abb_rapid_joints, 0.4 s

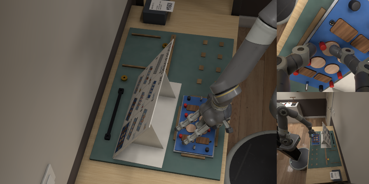R joints -37 17 15 133 -34 35 15, 339 284 62, 14 -5 -99, 65 75 5, 23, tips 0 -24 176, 30 119 162, 0 22 178, -30 123 158. Torso joints 729. Base. Camera 86 1221 1487, 32 -53 -78, -88 -47 -4
MoveAbsJ [-36.7,17.4,15.5,132.6,-34.4,35.5,15.3], vmax, fine, tool0;
g_MoveTo 22.6;
Set_thumb [0.0,-24.1,175.9];
Set_index [30.3,118.6,162.3];
Set_middle [0.0,21.8,178.2];
Set_ring [-30.3,123.3,158.3];
Set_torso [729.1];
Set_base [0.0,0.0,0.0];

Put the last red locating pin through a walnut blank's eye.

MoveAbsJ [-28.5,17.0,21.5,134.3,-31.8,31.3,-7.3], vmax, fine, tool0;
g_MoveTo 22.2;
Set_thumb [0.0,-24.3,176.0];
Set_index [30.3,121.1,159.7];
Set_middle [0.0,22.0,178.0];
Set_ring [-30.3,125.2,157.0];
Set_base [-0.1,0.0,0.0];
